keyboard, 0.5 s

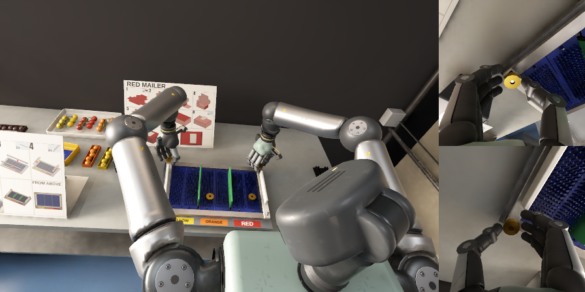R 263 762 715, 0 100 -7, -85 -4 -53, 33, tips 0 -26 145, 23 24 146, 0 24 146, -23 24 146. L -132 763 712, 0 100 -9, 71 -6 -70, 33, tips 0 26 145, 23 -24 146, 0 -25 147, -23 -24 146. Base. Camera 806, 7 68 73, 99 -11 0

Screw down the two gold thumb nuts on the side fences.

R> d2 w1 e4 l1 x14 thumb 0 8 0 index 0 -9 0 middle 0 -9 0 ring 0 -7 0 L> d2 s1 e4 x10 thumb 0 -4 0 index 0 6 0 middle 0 4 1 ring 0 8 1
